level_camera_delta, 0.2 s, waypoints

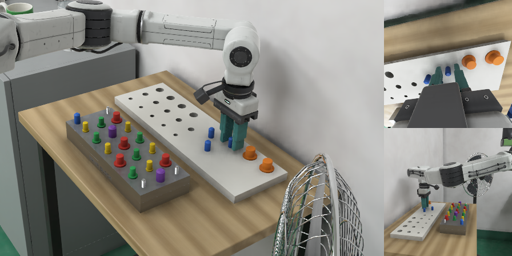R 128 721 1095, 0 100 0, 59 0 -81, 31. Base. Camera 1560, 3 54 84, 100 -5 0

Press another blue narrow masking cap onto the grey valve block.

R500500500500500500469 B500500500
